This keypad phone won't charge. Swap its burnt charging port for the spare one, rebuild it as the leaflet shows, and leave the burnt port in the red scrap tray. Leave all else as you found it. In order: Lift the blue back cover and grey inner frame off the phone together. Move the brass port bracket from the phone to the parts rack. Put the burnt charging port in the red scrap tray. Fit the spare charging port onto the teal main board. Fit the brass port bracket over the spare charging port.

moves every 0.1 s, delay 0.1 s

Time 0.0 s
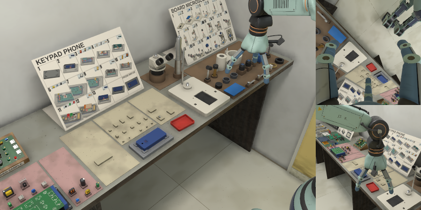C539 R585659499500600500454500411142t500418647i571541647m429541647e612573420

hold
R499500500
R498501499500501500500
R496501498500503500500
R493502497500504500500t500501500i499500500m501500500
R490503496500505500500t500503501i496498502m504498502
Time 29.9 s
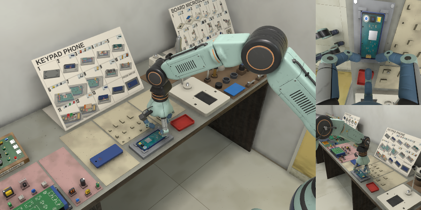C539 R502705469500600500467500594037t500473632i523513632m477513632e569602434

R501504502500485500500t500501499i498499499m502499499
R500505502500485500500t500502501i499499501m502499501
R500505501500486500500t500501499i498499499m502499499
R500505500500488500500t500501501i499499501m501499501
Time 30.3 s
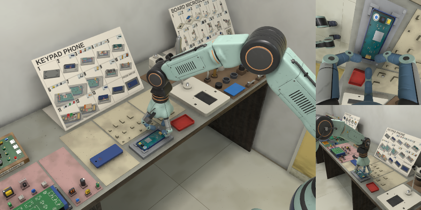C539 R502707470500600500446500584032t500475632i521512632m479512632e569603434

R501505501500490500500t500501499i498499499m502498499
R501505501500492500500t500499501i501500501m499500501
R501504500500495500500t500502499i497498499m502499499
R500503500t500501501i500500501m500501501
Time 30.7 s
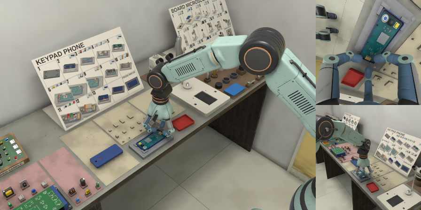C539 R502709470500600500433500575029t500476632i519511632m481511632e568603435

R500501500500499500500t500501500
hold
Rm499500500
hold
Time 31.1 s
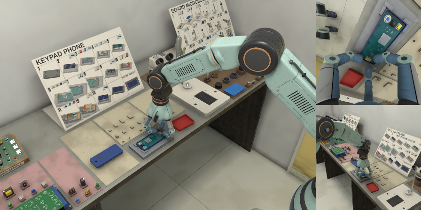C539 R502710470500600500432500573029t500477632i519511633m480512633e568604435

hold
R500501500
R500502500
R500502500
R500502500
hold
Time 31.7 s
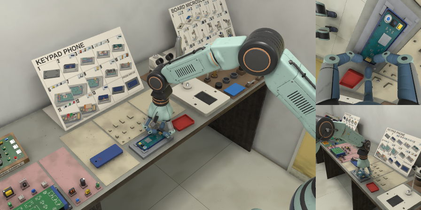C539 R502711470500600500432500573029t500477632i519511633m480512633e568604435

hold
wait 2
R500501501
R500502501
R500502500
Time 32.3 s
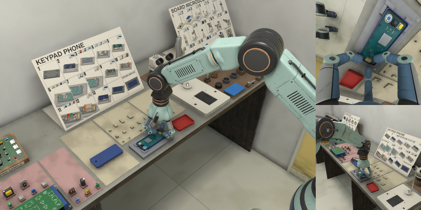C539 R502711471500600500432500573029t500477632i519511633m480512633e568604435

hold
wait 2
R500501500
hold
R500502500
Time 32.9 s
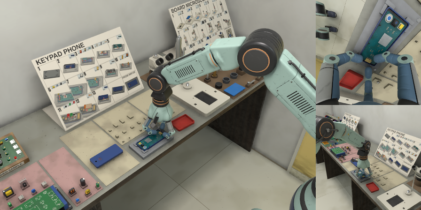C539 R502712470500600500432500573029t500477632i519511633m480512633e568604435

hold
hold
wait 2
R500501500
hold
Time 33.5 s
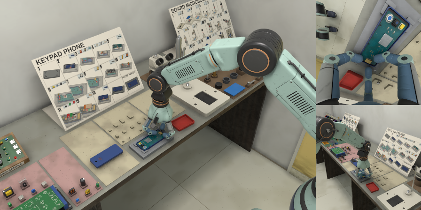C539 R502712470500600500432500573029t500477632i519511633m480512633e568605435

R500501500
R500502500
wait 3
R500500500502500500500t500499501
R500499500504500499500
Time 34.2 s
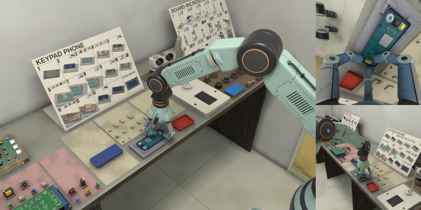C539 R502713470500600500432500573029t500478632i519511633m480512633e568605435

R500499499504501499500
R500500499503501499500t500500501
R500501499502500499500
hold
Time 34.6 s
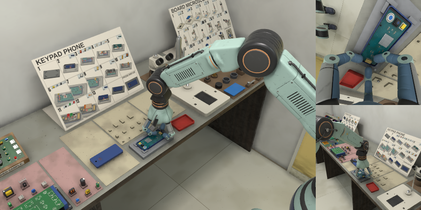C539 R502712470502600505432497573029t500478632i519511633m480512633e567604434

hold
Rt500504501i495497500m504498500
hold
Rt500504500m504498500
Rt500504500i495497500m504497500
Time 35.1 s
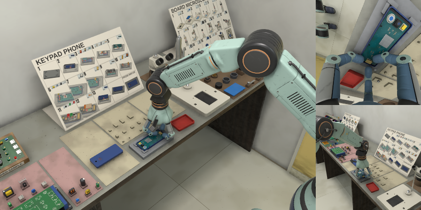C539 R502712470502600506432497573023t500481633i516509633m482510633e567604434

R500500501t500504500i495497500m504497500
Ri495497500m504497500
Rt500504500i495497500m504498500
Rt500504500i499500499m505498500
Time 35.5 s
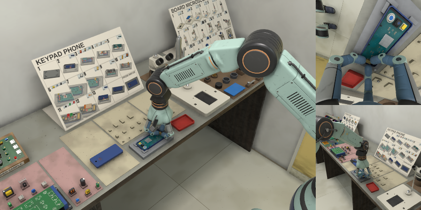C539 R502713470502600506432497573012t500485633i511506633m487507633e567604434

Rt500504500m505498500
Rt500500499i497498498m501499499
Rt500502498i494496497m503497497
Rt500503497i492495495m504497495
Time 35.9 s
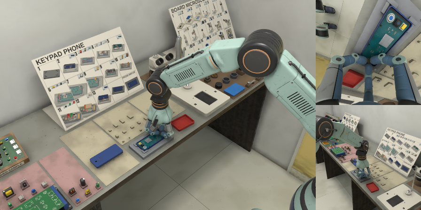C539 R502712470502600506432497573009t500488633i511507633m490507634e567604434

Ri493496496m505497496
hold
Rt500503498i494497496
Ri494496496
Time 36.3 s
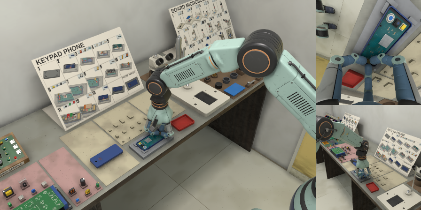C539 R502712470502600506432497573009t500487632i511506634m489506633e567604434

R500500500
R500499500
R500498500t500502499i495497497m504498497
R501497500
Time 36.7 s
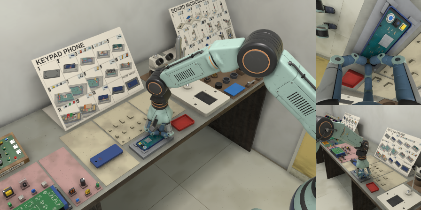C539 R502712470502600506432497573009t500487632i511506633m489506633e567604434

R500495500
R500494500
R500495500
hold
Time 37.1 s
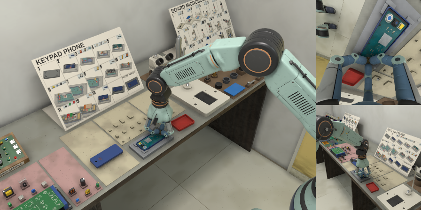C539 R502710470502600506432497573009t500487633i511506634m489506633e568603433

hold
R500500502
R501500505
R502500509m505498497
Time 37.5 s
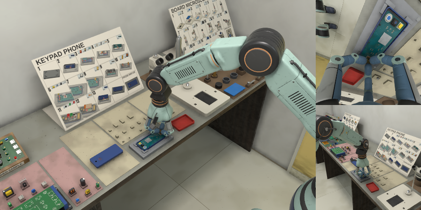C539 R502710471502600506432497573009t500487633i511506634m489506633e568603433

R503500513t500503498
R504500516
R505499518i494497496m505498496
R505499519
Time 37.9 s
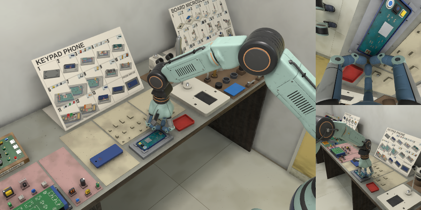C539 R504710476502600506432497573009t500487633i511506634m489506633e568604436

R505499518
R505500516
R504500514
R503500510
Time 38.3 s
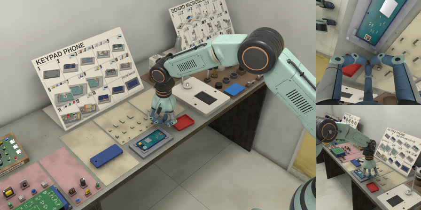C539 R506709484502600505432497573009t500487633i511506634m489506633e569605439

R502500506
hold
hold
hold
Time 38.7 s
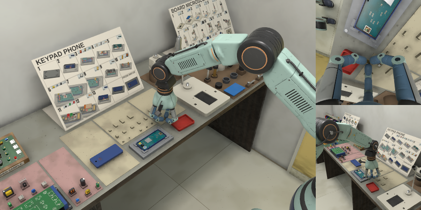C539 R507709487502600506432497573009t500487633i511506634m489506633e569606441

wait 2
R501499503
R502500507
R504500513
R505500517
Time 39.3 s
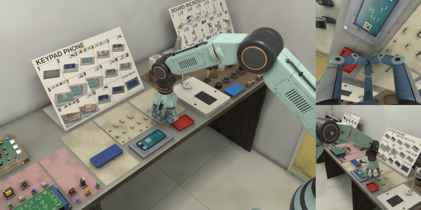C539 R508709489502600506432497573009t500487633i511506634m489506633e570606441

R506501520
R507502522
R507502523
R507502521
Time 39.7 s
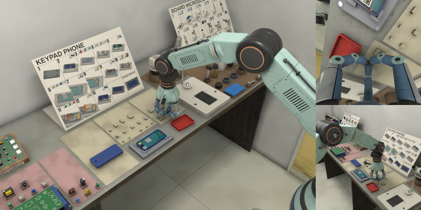C539 R510710498502600505432497573009t500487633i511506634m489506632e570609445

R506503518
R504504515501500500500
R503507512
R502509508
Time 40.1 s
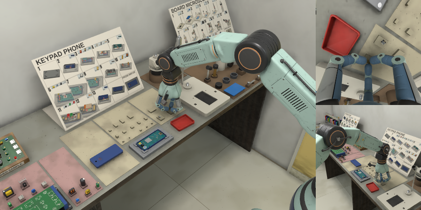C539 R513711506502600506432497573009t500487633i511506634m489506632e571612449

R502508505
R501505503
hold
hold
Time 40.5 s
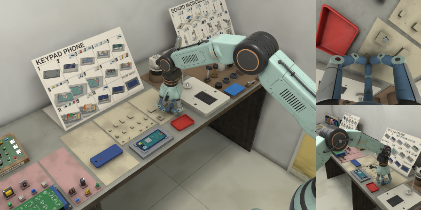C539 R513714507502600506432497573009t500487633i511506634m489506632e570614451

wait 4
R500501500
R500502500
R500503500
R500503500
hold
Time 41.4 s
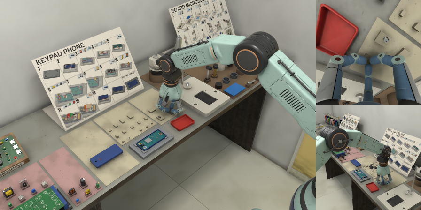C539 R513715508502600506432497573009t500487632i511506634m489506633e570614451

hold
hold
hold
R500501500
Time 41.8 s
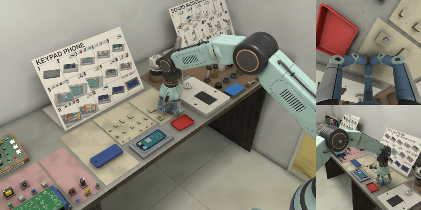C539 R513715508502600506432497573009t500487632i511506634m489506633e570614451

R500500500
hold
Rt500502499i495497497m504498497
Rt500501500i498499499m502499499
Rt500499500i501501500m499501500
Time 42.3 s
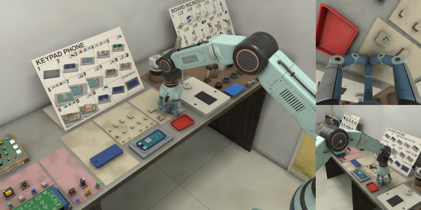C539 R513715507502600506432497573009t500487632i511506634m489506633e570614451

Rt500496500i503502500m497502500
Rt500494500i505503500m495503500
Ri506503499
hold
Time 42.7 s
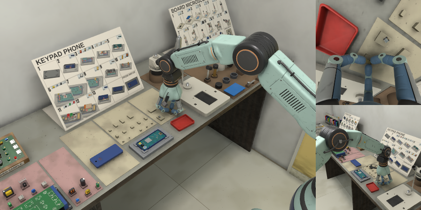C539 R513715507502600506432497573015t500484632i513508634m487508632e570614451

hold
Ri501500500
R500499500
R500497500
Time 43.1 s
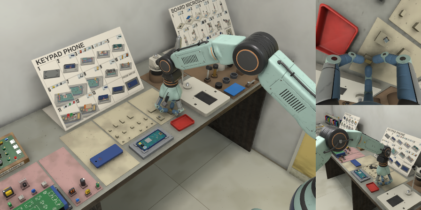C539 R513715507502600506432497573022t500481632i517509633m484509633e570614451

R500495500
R500494500
R500494500
R500496500
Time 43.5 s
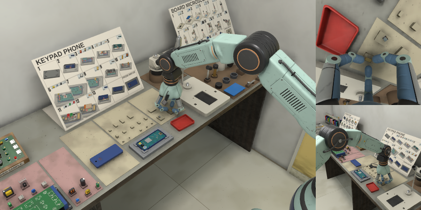C539 R513713507502600506432497573022t500481632i517509633m484509633e571614451

hold
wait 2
R500499499
R499498498
R498496496499500500500
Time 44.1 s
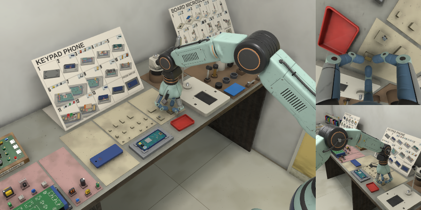C539 R513712507502600506432497573022t500481632i517509633m484509633e571613451

R498495494
R497494492
R496494489
R495495486
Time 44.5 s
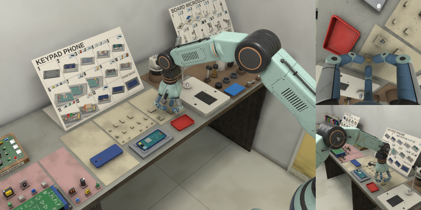C539 R512710504502600505432497573022t500481632i517509633m484509633e571612449

R494497482
R493499477499500500500
R492499472
R492499468499500501500
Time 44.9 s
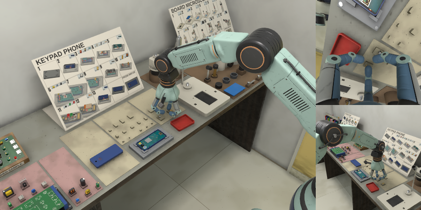C539 R509709495502600505432498573022t500481632i517509633m484509633e570609445

R492499466
R492499469499500500500
R491500471
R492500475499500500500
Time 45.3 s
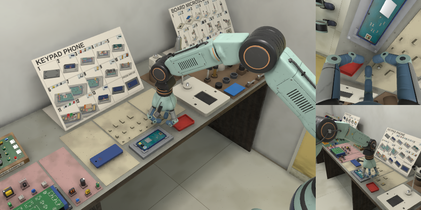C539 R506708481501600504432498573022t500481632i517509633m484509633e570604439

R494500479
R496503485
R497505488499500500500
R498507491
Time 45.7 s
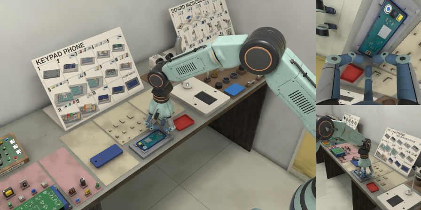C539 R503709473501600504432498573022t500481632i517509633m484509633e569603435

R499506494
R499505496
R499503498
R499501499
